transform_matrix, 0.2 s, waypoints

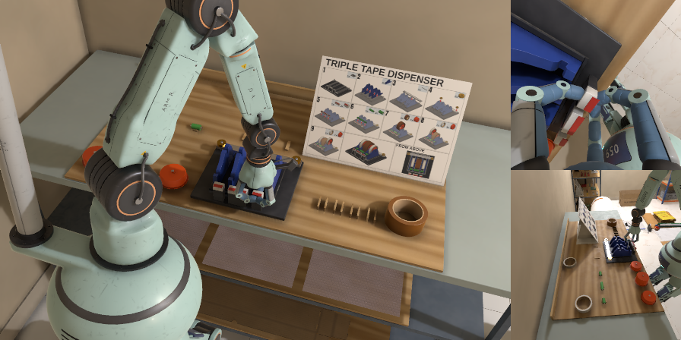R 250 -195 63, 0 0 -100, -100 -4 0, 9, tips 0 -27 131, 5 1 131, -6 1 131. Base. Camera -612 -445 1035, 69 21 -69, 32 -95 3
matrix: 0.044 -0.999 0.002 0.250 -0.999 -0.044 0.002 -0.195 -0.001 -0.002 -1.000 0.063; gripper: 0.009; thumb: 0.000 -0.027 0.131; index: 0.005 0.001 0.131; middle: -0.006 0.001 0.131
base: 0.000 0.000 0.000

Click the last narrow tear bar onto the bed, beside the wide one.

matrix: 0.043 -0.999 0.002 0.250 -0.999 -0.043 0.001 -0.195 -0.001 -0.002 -1.000 0.070; gripper: 0.006; thumb: 0.000 -0.024 0.130; index: -0.004 -0.002 0.124; middle: 0.004 -0.003 0.124
